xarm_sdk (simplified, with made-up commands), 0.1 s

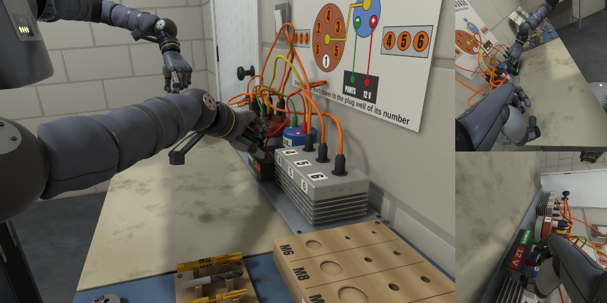R 573 -133 61, 75 -13 -65, 17 98 0, 11, tips 17 28 106, 17 66 108, 6 43 74, -10 40 66, -21 39 59. L 394 242 142, -16 -6 -98, -34 94 0, 11, tips 17 -29 106, 18 -65 107, 7 -44 74, -10 -40 66, -22 -39 59. Base. Camera 372 -721 321, 18 91 -37, 98 -21 -6
right.set_servo_cartesian([573.4, -133.3, 60.7, -179.8, 49.8, 170.2])
right.set_gripper_position(98)
right.move_thumb(17.2, 28.4, 106.0)
right.move_index(17.4, 65.5, 107.6)
right.move_middle(6.2, 43.4, 74.2)
right.move_ring(-9.9, 39.9, 65.9)
right.move_little(-21.0, 39.4, 59.4)
left.set_servo_cartesian([393.5, 241.8, 142.1, -179.9, -10.1, -160.2])
left.set_gripper_position(95)
left.move_thumb(17.3, -28.7, 105.7)
left.move_index(17.5, -65.1, 107.4)
left.move_middle(6.7, -43.8, 73.7)
left.move_ring(-9.9, -40.1, 66.1)
left.move_little(-21.7, -39.3, 59.1)
base.move(0.0, 0.0, 0.0)

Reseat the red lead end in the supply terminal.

right.set_servo_cartesian([574.6, -133.3, 58.6, -179.8, 49.7, 170.2])
right.set_gripper_position(99)
right.move_thumb(17.1, 28.3, 106.0)
right.move_index(17.1, 65.4, 107.4)
right.move_middle(6.2, 43.5, 74.4)
right.move_ring(-9.9, 39.9, 65.8)
right.move_little(-21.1, 39.4, 59.2)
left.set_servo_cartesian([393.7, 241.9, 142.0, -179.9, -10.1, -160.2])
left.set_gripper_position(97)
left.move_thumb(17.4, -28.8, 105.7)
left.move_index(17.4, -64.9, 107.4)
left.move_middle(6.7, -43.6, 73.0)
left.move_little(-21.3, -39.5, 58.6)
